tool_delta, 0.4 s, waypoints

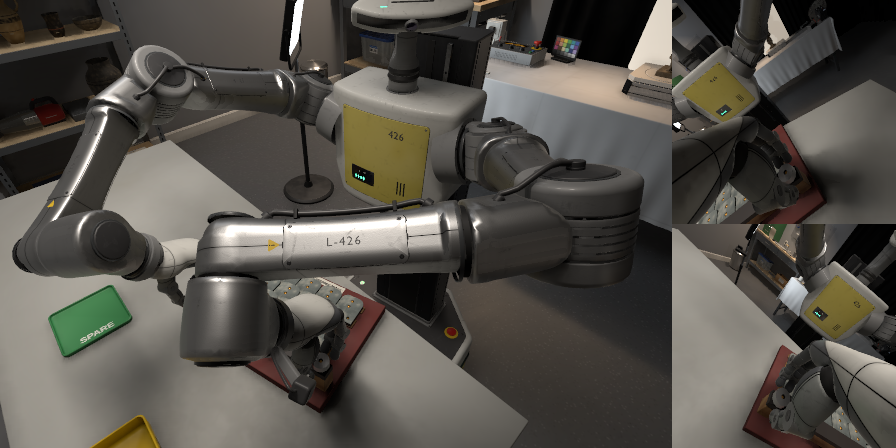R -258 506 434, 0 100 -1, 57 1 82, 32, tips 15 27 134, 26 74 136, 7 75 136, -11 44 71. L -41 504 297, -1 100 0, -58 -1 -82, 32, tips 15 -26 134, 26 -75 135, 7 -75 135, -11 -44 71. Base. Camera 589, -2 64 77, 100 4 0

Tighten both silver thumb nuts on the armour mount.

R498502499499501411501t500500500i500500500m500500500r500500499 L502498500501499411499t500500500i500499500m500500500r500500499 B500500500
